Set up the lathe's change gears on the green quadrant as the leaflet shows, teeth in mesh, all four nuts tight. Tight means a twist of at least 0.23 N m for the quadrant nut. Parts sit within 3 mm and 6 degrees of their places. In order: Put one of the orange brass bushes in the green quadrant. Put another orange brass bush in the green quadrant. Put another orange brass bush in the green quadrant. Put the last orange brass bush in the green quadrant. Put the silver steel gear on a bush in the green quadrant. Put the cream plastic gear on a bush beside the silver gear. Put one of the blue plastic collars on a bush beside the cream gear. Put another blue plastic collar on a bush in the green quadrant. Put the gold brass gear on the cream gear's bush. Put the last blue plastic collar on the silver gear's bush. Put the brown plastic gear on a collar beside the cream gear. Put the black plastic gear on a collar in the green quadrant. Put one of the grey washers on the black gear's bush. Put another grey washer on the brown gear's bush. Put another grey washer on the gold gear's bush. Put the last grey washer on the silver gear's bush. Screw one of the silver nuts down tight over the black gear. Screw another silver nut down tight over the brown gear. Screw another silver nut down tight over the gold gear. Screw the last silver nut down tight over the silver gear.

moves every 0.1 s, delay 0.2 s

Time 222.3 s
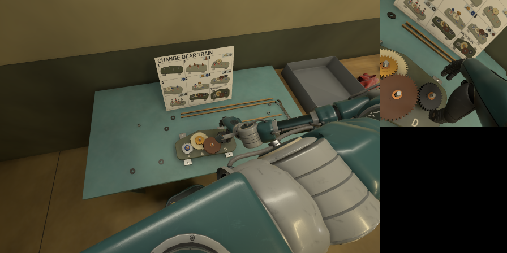C563 R540666322500600499480501598073t515503624i524591625m506590625r490540566l478539559e607564291

Rt500490499i494509498m501470456
Rt500494499
hold
Rm500499496
hold
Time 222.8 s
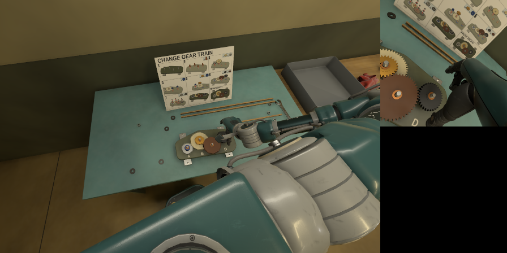C563 R540666322500600499480501598071t515488623i515605624m506544578r490540566l478539559e607564291

R492501503t500505502i500489502
R480503510t500511501i500484501
R466506517t500512501i500485497
R455507522t500511500i500489489
R449508526i501488483
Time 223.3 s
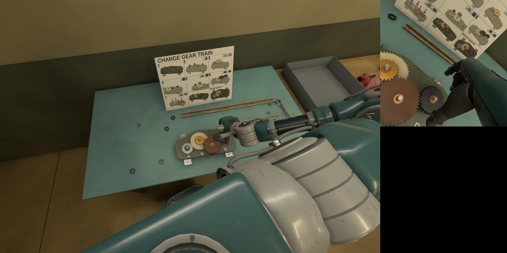C563 R537667324500600499480501598062t515492624i515595625m506543574r490540566l478539559e606567292

R448510526i501490487
R448510526t500501497i501491494e464543516
R449508525t500505493i500497499e461537518
R448507525501501500500t501511485i501496500e458533518
R448507525t501511485i500498500
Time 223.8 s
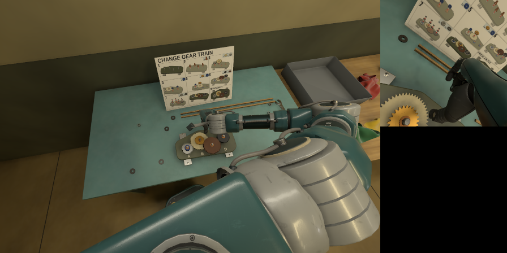C563 R512672337500600498480502598040t515504624i516575608m506543574r490540566l478539559e593592297

R448508526501500500500t501509489
R449508527t500503499i500499500
R452513525t500501500i501496499m500500499r500500499l501500499
R458521522t500501499i500500499m500501500r499500500l501500500
R470528514t500500498i500501500r500500501
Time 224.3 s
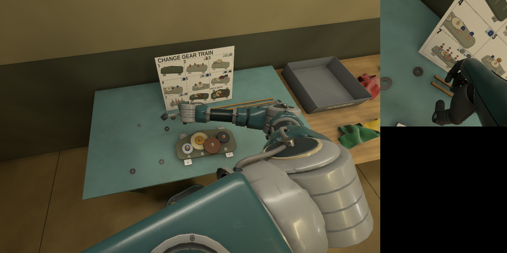C563 R485676351501600499480501598024t516519608i517571608m506543574r490540566l478539559e568608306

R486531506t500502498i500501500r500500501e477510498
R498524500t500505498i500496499m500500499r500500499l500500499e490506497
R502512499t500502500i499501501m500499500r500500499l500499500e497503498
Rt501501501i500502501e500501499
R500500499501500500500r500500501l500500501
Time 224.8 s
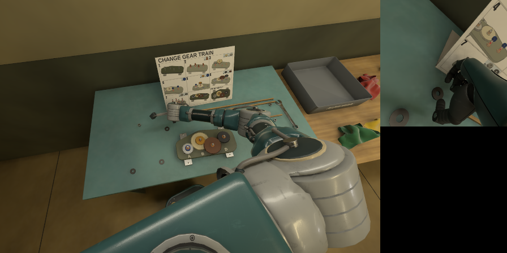C563 R473689358501600499480501598021t516521606i517570607m506544574r490540566l479539559e552614307

hold
hold
R499501498
R499505498
R499508497501501501500
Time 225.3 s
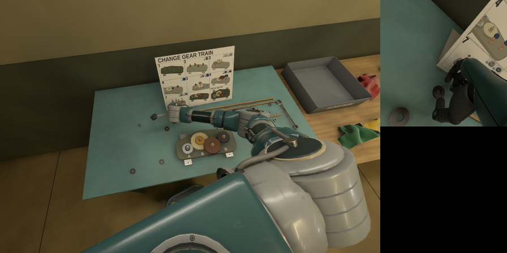C563 R473690358500600500480500598020t517522607i517571608m506543574r490540566l479539560e552615306

R499508498
R500506498
hold
hold
R500500499
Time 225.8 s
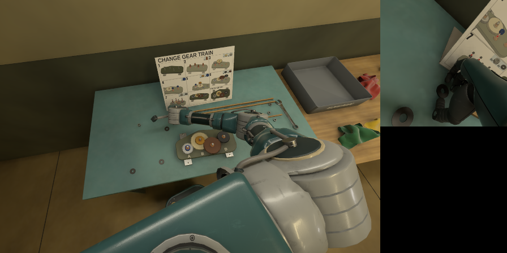C563 R472694358500600501481499598020t517522607i517571608m506543574r490540566l479539560e551616305

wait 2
Rt500506499i500495500
hold
R500501499i500495500
Ri501495500
Rt500496500i500499500
Rt500499499i500498499m500500499r500500499l500500499
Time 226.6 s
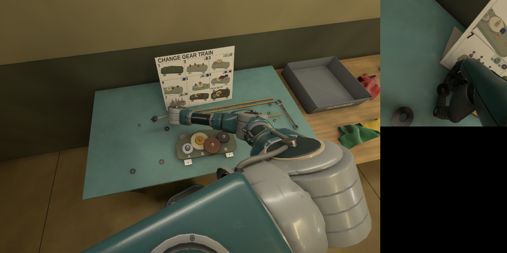C563 R473694358499600501481499598013t517527606i517567608m506543574r490540566l479539560e551616305

Rt500501499i500497498m500500497r500500497l501500497
Rt500504499i500496499m500500497
R499500498m500500497r500500497l501500497
Rm500500497r500500497
Rm500500497r500500497l500500498
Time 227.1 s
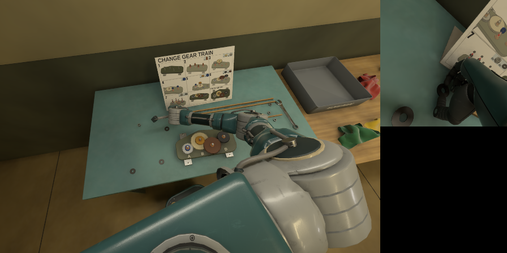C563 R473694358499600501481499598012t517527606i518565607m506543572r490540564l479539557e551616305

Ri501496499m500500497r500500497l500500498
Rm500500497l500501498
hold
Rm500501498r500501498l500501499
hold
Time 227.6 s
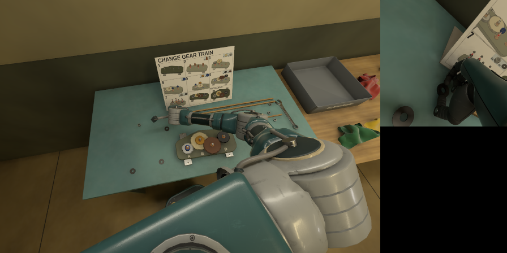C563 R472694358499600501481499598012t517527606i518565607m506543567r490540560l479540554e550616305

hold
Ri500496499r500501499l500501499
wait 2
R500494499
R501487498
R505478496t501503499i501495499r499501500
R513473492
